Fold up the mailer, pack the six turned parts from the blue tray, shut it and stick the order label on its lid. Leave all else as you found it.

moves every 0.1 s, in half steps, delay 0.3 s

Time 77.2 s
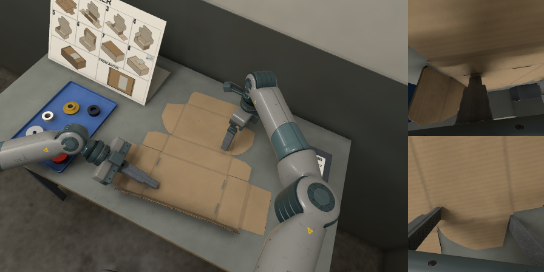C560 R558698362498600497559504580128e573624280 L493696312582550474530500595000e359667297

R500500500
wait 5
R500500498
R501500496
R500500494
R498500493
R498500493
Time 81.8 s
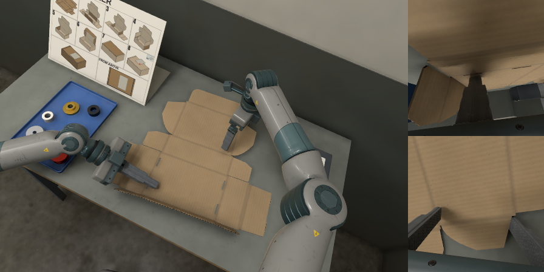C560 R558694361499600498560503580128e575622279 L493696312582550474530500595000e359667297

hold
R493496494
R491492494
R491488494
R491486494
R491484494
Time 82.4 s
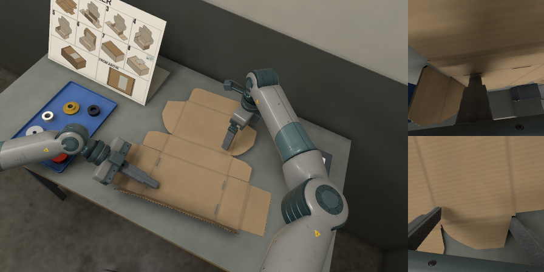C560 R558693360499600498560503580128e576622279 L493696312582550474530500595000e359667297

R491484494
hold
hold
hold
hold
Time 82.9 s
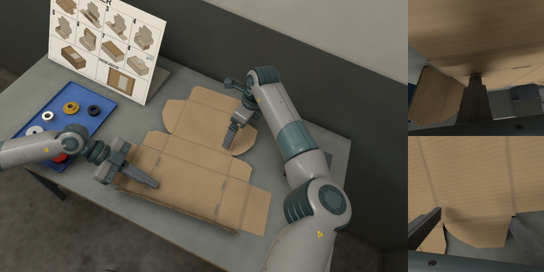C560 R558690360499600498560503580128e576620278 L493696312582550474530500595000e359667297

R491496496
R491492494
R491488494
R491486494
R493486494
R493486494
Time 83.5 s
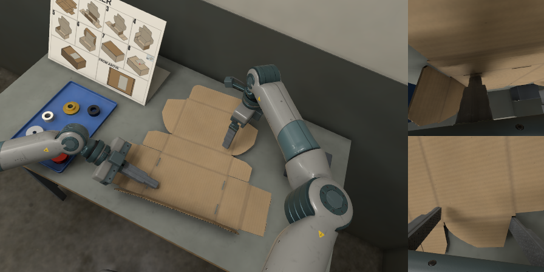C560 R558689360499600498560503580128e576619278 L493696312582550474530500595000e359667297

R493488494
hold
hold
hold
hold
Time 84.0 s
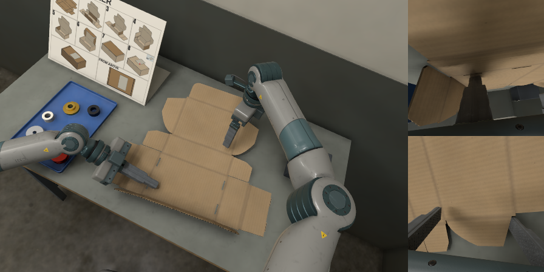C560 R557686359499600497560503580128e577618278 L493696312582550474530500595000e359667297

R493496496
R491492496
R489488495
R489488493
R489486493
R489488493
R491490494
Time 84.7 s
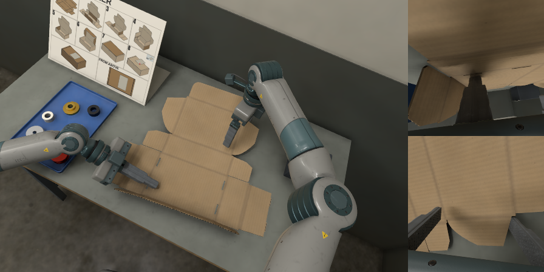C560 R557685359499600497560503580128e577618278 L493696312582550474530500595000e359667297

R491494496
hold
hold
hold
R491494494
